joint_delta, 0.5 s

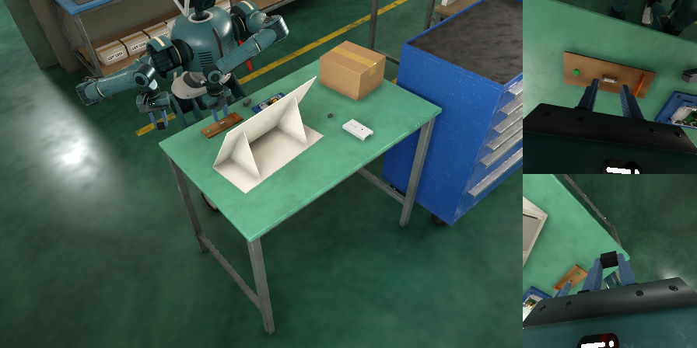R joints 112 88 -87 122 -75 111 -114, 312 -390 973, 0 0 -100, -50 -87 0, 27. L joints 109 -10 -103 97 -73 72 102, 295 -130 852, 0 0 -100, -1 100 0, 39. Torso joints 281. Base. Camera 1579 -762 1943, -59 37 -72, 60 79 -9

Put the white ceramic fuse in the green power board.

R500500500500500500500473 L481489479491483483501500 B500500500
